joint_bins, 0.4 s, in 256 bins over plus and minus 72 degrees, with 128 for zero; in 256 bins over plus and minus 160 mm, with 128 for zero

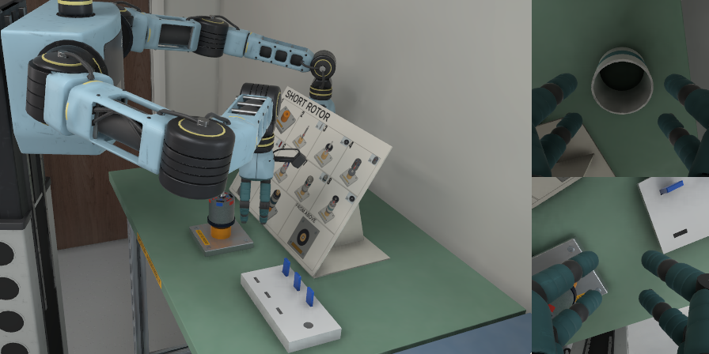R joints 81 44 -89 119 -98 88 -10, 391 -119 129, 0 0 -100, -8 -100 0, 32, tips 19 -24 131, 19 24 131, -19 24 131, -19 -24 131. L joints 79 42 -89 53 -92 80 13, 592 362 80, 0 0 -100, 100 2 0, 66, tips 19 42 131, 19 -41 131, -19 -41 131, -19 41 131. Torso joints 729. Base. Camera 307 -1137 677, 9 90 -42, 100 -8 5

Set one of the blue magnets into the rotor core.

124 137 124 119 124 120 83 73 128 128 128 128 128 128 128 128 128 128 128 128 128 128 128 128 128 128 128 151 128 128 128 128 128 128 128 128 128 128 128 128 128 128 128 128
